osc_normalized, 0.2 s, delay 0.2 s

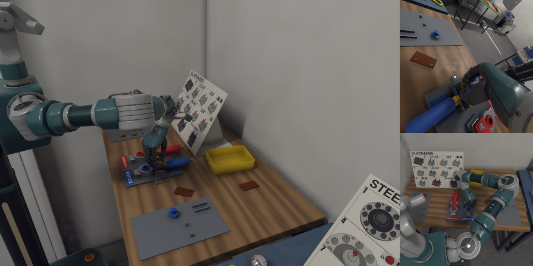R 417 -252 943, 0 -1 -100, -91 -42 0, 22, tips 15 28 124, 24 66 125, 6 65 125, -10 40 66, -22 40 59. Base. Camera 51 -1087 1530, 49 74 -46, 83 -56 -1

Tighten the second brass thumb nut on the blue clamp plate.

[0.001, -0.002, 0.001, 0.002, 0.002, -0.025, 0.73, 0.000, -0.006, 0.000, 0.000, -0.012, 0.000, 0.000, -0.008, 0.000, 0.000, 0.000, 0.000, 0.000, 0.000, 0.000, 0.000, 0.000, 0.000]
